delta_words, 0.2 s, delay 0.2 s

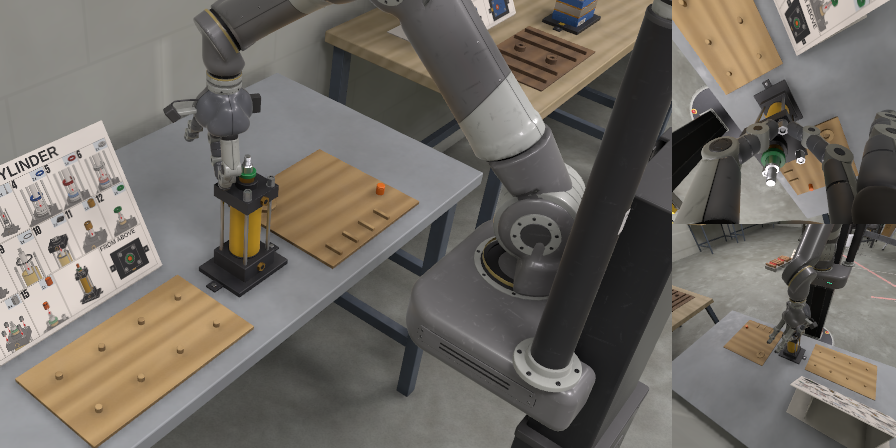R -121 882 1253, 0 100 0, -37 0 93, 10, tips 0 -19 176, 30 120 161, 0 14 178, -30 124 157. Base. Camera 1101, 6 62 79, 100 -10 0

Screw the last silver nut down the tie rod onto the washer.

R right 1 near 1 cw 50 close 10t500504499i500498502m500495498r500497503 B500500500
